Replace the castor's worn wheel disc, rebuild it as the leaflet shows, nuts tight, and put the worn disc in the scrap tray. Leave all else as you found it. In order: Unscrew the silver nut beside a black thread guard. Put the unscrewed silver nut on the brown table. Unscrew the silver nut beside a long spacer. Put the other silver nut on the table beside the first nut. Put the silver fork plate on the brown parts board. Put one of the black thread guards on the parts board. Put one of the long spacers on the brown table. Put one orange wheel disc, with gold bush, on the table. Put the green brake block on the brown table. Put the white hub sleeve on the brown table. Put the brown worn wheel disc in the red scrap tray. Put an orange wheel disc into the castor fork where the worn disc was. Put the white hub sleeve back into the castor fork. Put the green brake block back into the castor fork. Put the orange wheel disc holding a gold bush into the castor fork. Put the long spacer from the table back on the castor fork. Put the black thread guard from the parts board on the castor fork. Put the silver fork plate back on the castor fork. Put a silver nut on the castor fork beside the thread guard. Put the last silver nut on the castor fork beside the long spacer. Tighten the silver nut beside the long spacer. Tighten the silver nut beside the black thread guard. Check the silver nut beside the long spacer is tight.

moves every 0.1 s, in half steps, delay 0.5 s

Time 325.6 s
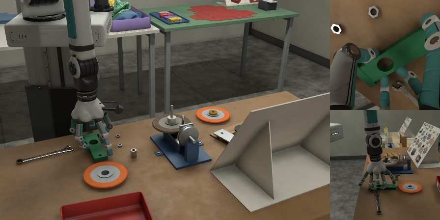C526 R444663519502600496410500455042t500470646i589471645m518523646r483522645l401468641e433500536

hold
hold
hold
hold
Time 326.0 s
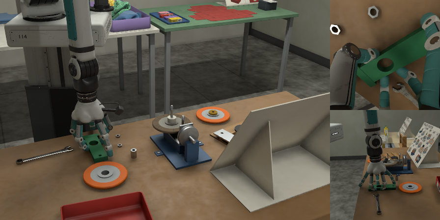C526 R444664519502600496410500456042t500470646i589471645m517523646r483522646l401468641e433501536

R500498502t500510496m499493498r500495498
Rt500502500m500499500r500499500
R500496502t500499500m501500500r499500500
Rm501500500r499500500
Rt500500499m501500500r499501500
Rt500500499m501501500
Rt500497500i502499499m504504500r497504500l499500499
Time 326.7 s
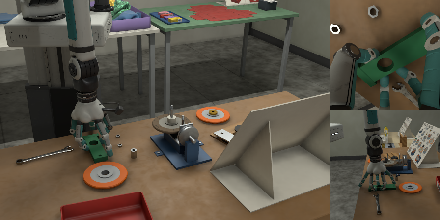C526 R444664519502600496410500455042t500470646i589471645m517524646r483522646l401468641e433500536

Rt500495500i511496494m505505500r496505500l494498495
Ri513495492m503504500r497505500l495498496
Rt500498500i516495490l488496490
Ri510497493r499502501l490497492
Ri508498494
